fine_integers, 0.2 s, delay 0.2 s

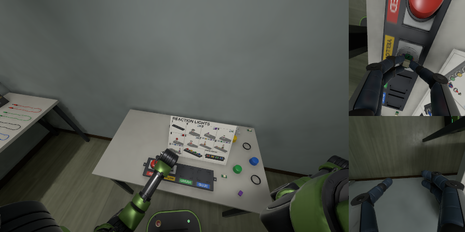R 257 -833 102, 0 0 -100, 24 97 0, 61, tips 0 -40 145, 12 39 146, -12 39 146. L 417 -1 66, -11 1 -99, 99 -10 -11, 8, tips 0 13 145, 12 -13 146, -12 -12 145. Base. Camera 111 -8 911, 66 -4 -75, -6 -100 0
25727,-83333,10245,-3792,-31159,28,6133,0,-3959,14499,1151,3879,14625,-1151,3889,14626,41677,-101,6559,-22691,-20460,1157,826,0,1302,14497,1151,-1289,14625,-1152,-1180,14537,0,0,0

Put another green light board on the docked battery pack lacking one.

25682,-83320,10222,-3792,-31160,21,6141,0,-3980,14501,1152,3909,14629,-1151,3920,14629,41679,-65,6437,-22682,-20465,1152,0,0,1002,14397,1151,-884,14521,-1152,-1082,14537,-20,5,0
